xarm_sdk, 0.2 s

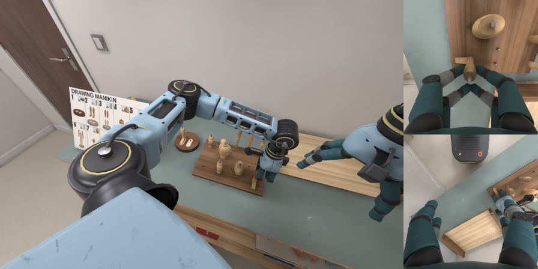R 411 6 325, 0 0 -100, 0 100 0, 112, tips 19 -66 131, 19 66 131, -19 66 131, -19 -66 131. L 472 151 83, 1 0 -100, 84 54 1, 15, tips 19 14 131, 19 -17 131, -19 -5 128, -19 6 127. Base. Head 52 46. Camera 105 64 608, 43 55 -72, 78 -62 0
right.set_servo_cartesian([411.4, 6.3, 325.0, -179.9, -0.1, -180.0])
right.set_gripper_position(850)
right.move_thumb(18.6, -65.8, 131.2)
right.move_index(18.6, 65.7, 131.2)
right.move_middle(-18.6, 65.7, 131.2)
right.move_ring(-18.6, -65.7, 131.2)
left.set_servo_cartesian([472.3, 151.3, 82.6, 179.6, 0.2, 122.5])
left.set_gripper_position(115)
left.move_thumb(18.6, 14.1, 130.6)
left.move_index(18.6, -17.2, 130.9)
left.move_middle(-18.6, -5.5, 127.6)
left.move_ring(-18.6, 5.7, 127.4)
base.move(0.0, 0.0, 0.0)
head.move(51.6, 45.7)

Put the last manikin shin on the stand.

right.set_servo_cartesian([411.5, 6.2, 324.9, -179.8, 0.0, -180.0])
left.set_servo_cartesian([472.1, 150.4, 96.8, 179.6, 0.2, 122.5])
left.set_gripper_position(1)
left.move_thumb(18.6, -1.6, 123.6)
left.move_index(18.6, 6.8, 119.9)
left.move_middle(-18.6, 6.6, 121.5)
left.move_ring(-18.6, -6.3, 121.3)
base.move(0.0, 0.2, 0.0)
head.move(51.5, 45.7)
